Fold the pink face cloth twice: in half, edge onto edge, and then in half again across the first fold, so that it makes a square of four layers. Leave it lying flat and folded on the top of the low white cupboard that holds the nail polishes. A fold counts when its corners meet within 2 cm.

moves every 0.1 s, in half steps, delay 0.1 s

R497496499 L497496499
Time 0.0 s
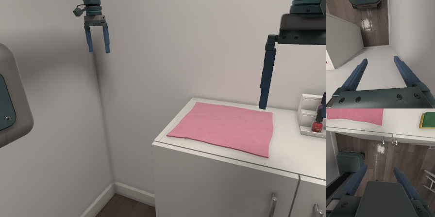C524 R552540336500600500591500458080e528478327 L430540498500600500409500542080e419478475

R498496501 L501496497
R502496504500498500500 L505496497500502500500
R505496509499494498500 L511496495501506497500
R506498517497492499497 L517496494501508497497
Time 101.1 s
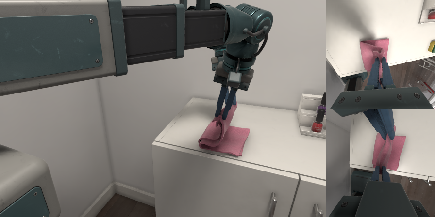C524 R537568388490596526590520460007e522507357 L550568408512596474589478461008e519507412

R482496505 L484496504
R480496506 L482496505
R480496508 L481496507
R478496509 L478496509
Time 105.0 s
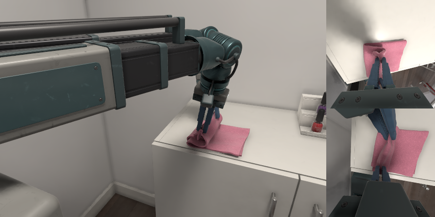C524 R526581393491596526590519460007e512521361 L540581412512596474589478461008e510521416

R513496491 L510494493
R510496493 L506494495499500498500
R505496497 L504496495
R502498499
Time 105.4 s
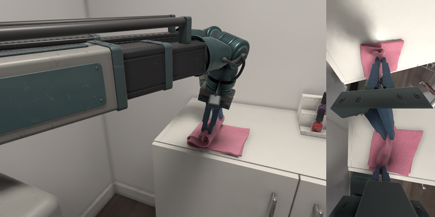C524 R529581391491596526590519460007e515521360 L542581411512596474589478461008e512521415

hold
hold
R497496499500502500500
hold
hold
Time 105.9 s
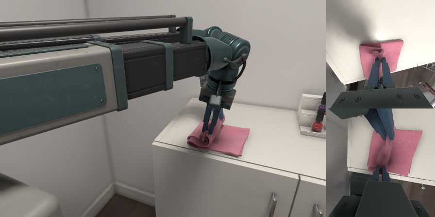C524 R530581391491596525590519460007e515521360 L542581411512596474589478461008e512521415

hold
R497504499e500508500 L498504501e501508502
R497516499e500520500 L497516499e501520502
R497522499e500526500 L497522499e501526502
R497514499 L499514498
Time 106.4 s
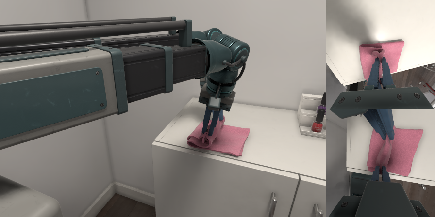C524 R530583391491596525589519460007e515523360 L542583411512596474589478461008e512523415

hold
L497494499
hold
hold
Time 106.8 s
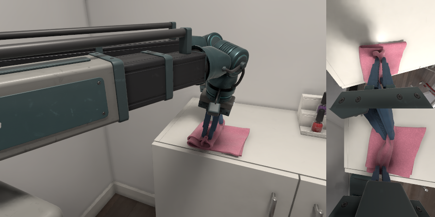C524 R530586391491596526589519460007e515525360 L542586411512596474589478461008e512525415

hold
R500496500 L500496500
R504496498 L504496498
R506496495 L506496495
R506496495500498500500 L508496494
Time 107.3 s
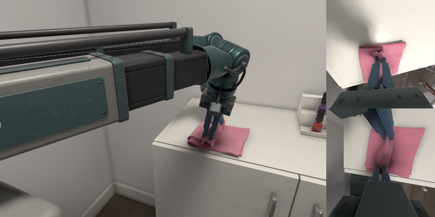C524 R530586391491596526589519460007e516525360 L543586410512596474589478461008e513525415

R507496496 L509496495
R507496496 L509496495
R506496495 L506496495
R503496496 L503494496
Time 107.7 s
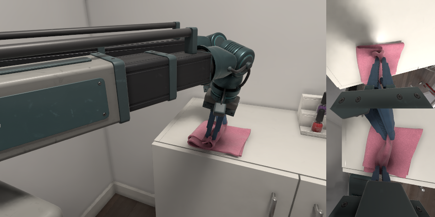C524 R532586390491596525590519460007e518525360 L545586410512596474589478461008e515525414

hold
hold
hold
R501496497501500497514 L499496498500500500514
R503496496500500496527 L503496496499500498527
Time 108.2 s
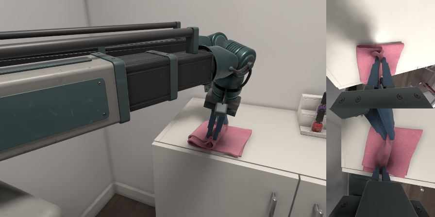C524 R533586390491596525590519460007e518525359 L546585409512596474589478461008e515525414

R504498495499500494500 L506494495499500494500
R507498496499500494540 L506492495498500492533
R509496495500502491535 L508492494496498493500
R510496493501502488534 L510492493496498493517
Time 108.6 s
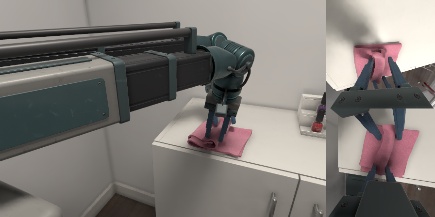C524 R535586389495597525590515460035e517525359 L547585408516595473588474461048e515525413

R512496492501502488500 L512490492498500492500
R513496491499502489514 L512490492497500490510
R513496491499502489500 L512490492497498490500
R510496493499500489504 L510490493498498492503
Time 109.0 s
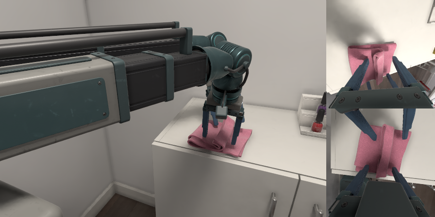C524 R538586388504597525591507459070e515525357 L551584407522593471587468462071e515525413

R511496495499500489500 L508490494496500493500
R509494495500502491500 L508492494496500493500
R504494495501502493500 L505494497
R503496496 L503494496
